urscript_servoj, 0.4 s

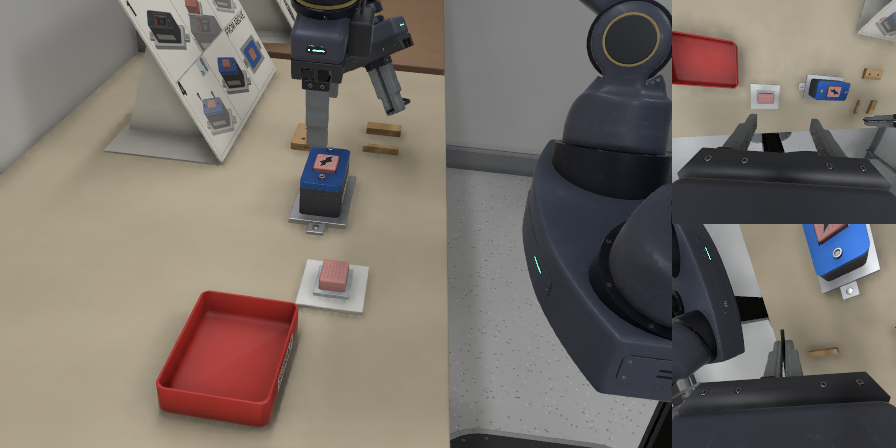R joints 19 34 14 98 -11 77 -67, 377 -221 103, -45 30 -84, 82 -23 -53, 4. L joints -12 21 4 95 -8 66 20, 449 109 229, 0 -24 -97, 0 -97 24, 75. Torso joints 537. Base. Camera 376 770 521, 6 -84 -54, -99 -12 6
servoj([0.3311, 0.5898, 0.2474, 1.7068, -0.1879, 1.3367, -1.1683]) # right
rq_move(246) # right
servoj([-0.2153, 0.3617, 0.0755, 1.6525, -0.1462, 1.1602, 0.3457]) # left
rq_move(81) # left
set_torso([0.537])
set_base([0.000, 0.000, 0.0000])

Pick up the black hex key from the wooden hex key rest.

servoj([0.3580, 0.6067, 0.2590, 1.6882, 0.0082, 1.3490, -1.0425]) # right
rq_move(255) # right
servoj([-0.1910, 0.3456, 0.1123, 1.7331, -0.0382, 1.0617, 0.3143]) # left
rq_move(102) # left
set_base([0.000, 0.000, 0.0003])
